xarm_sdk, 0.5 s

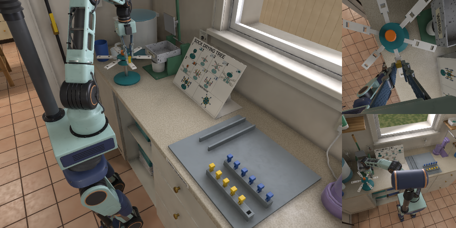R 384 416 211, 0 0 -100, 100 -3 0, 19. Base. Camera -54 -780 793, 40 67 -63, 86 -51 0
arm.set_servo_cartesian([384.0, 415.8, 210.7, 180.0, -0.2, 88.0])
arm.set_gripper_position(116)
base.move(0.0, 0.0, 0.0)

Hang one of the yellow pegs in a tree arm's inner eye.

arm.set_servo_cartesian([384.1, 415.7, 186.0, 180.0, -0.2, 88.1])
arm.set_gripper_position(2)
base.move(0.0, -0.1, 0.0)
